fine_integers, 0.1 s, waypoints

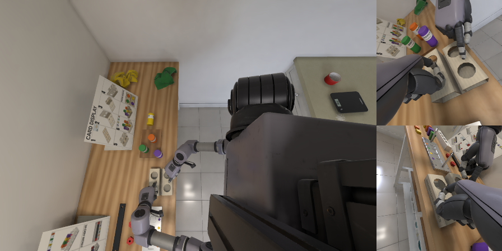R 254 -67 913, -1 1 -100, 55 83 0, 0, tips 33 78 94, 27 111 121, 5 40 64, -11 38 59, -27 36 54. L 351 72 945, -4 15 -99, -26 95 15, 0, tips 33 -78 95, 26 -111 121, 5 -40 64, -11 -37 59, -27 -36 54. Base. Camera 168 -53 1854, 5 -33 -94, -99 -14 0
25385,-6693,91281,-9021,-29993,-44,0,3288,7774,9401,2654,11104,12137,500,4014,6380,-1125,3778,5879,-2687,3628,5381,35060,7206,94530,4186,-30837,-2340,0,3288,-7830,9483,2649,-11053,12121,500,-4042,6391,-1119,-3704,5869,-2687,-3630,5415,0,0,0

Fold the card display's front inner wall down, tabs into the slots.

25031,-7161,90674,-9157,-30004,683,0,3290,7771,9396,2461,9352,12650,500,3936,6469,-1131,3784,5897,-2689,3645,5406,34203,7434,93366,4044,-30693,-3223,0,3290,-7820,9482,2550,-10054,12421,500,-4057,6372,-1097,-3708,5860,-2682,-3633,5408,-63,-19,0
